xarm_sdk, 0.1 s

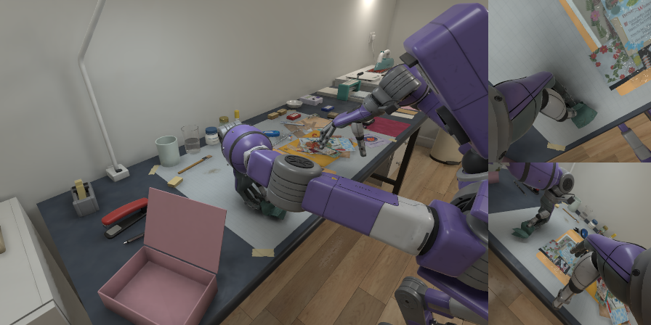R 460 -30 162, -1 0 -100, 97 26 -1, 96, tips 15 -12 123, 21 106 124, 4 106 125, -13 107 122. L 572 187 33, -87 0 -50, -50 0 87, 0, tips 16 -38 125, 21 -54 125, 4 -53 124, -13 -55 122. Camera 176 649 526, 62 -60 -51, -71 -71 -4
right.set_servo_cartesian([460.0, -30.1, 161.8, -179.5, 0.0, 105.0])
right.set_gripper_position(850)
right.move_thumb(15.0, -12.1, 123.0)
right.move_index(21.1, 105.7, 124.2)
right.move_middle(4.0, 106.0, 125.2)
right.move_ring(-12.5, 106.7, 121.6)
left.set_servo_cartesian([572.2, 187.0, 32.6, 120.1, 0.1, -90.0])
left.set_gripper_position(3)
left.move_thumb(15.8, -38.2, 124.7)
left.move_index(21.1, -54.0, 124.6)
left.move_middle(3.9, -53.1, 124.0)
left.move_ring(-12.8, -54.5, 121.5)

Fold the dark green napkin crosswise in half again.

right.set_servo_cartesian([460.0, -30.1, 161.7, -179.5, 0.0, 105.0])
right.move_thumb(14.9, -12.0, 123.1)
right.move_index(21.1, 105.6, 124.3)
right.move_middle(4.0, 106.2, 125.1)
right.move_ring(-12.6, 106.7, 121.6)
left.set_servo_cartesian([572.1, 187.0, 32.7, 120.1, 0.1, -90.0])
left.set_gripper_position(0)
left.move_thumb(16.0, -41.4, 123.8)
left.move_index(20.9, -52.1, 124.0)
left.move_middle(3.9, -52.3, 123.6)
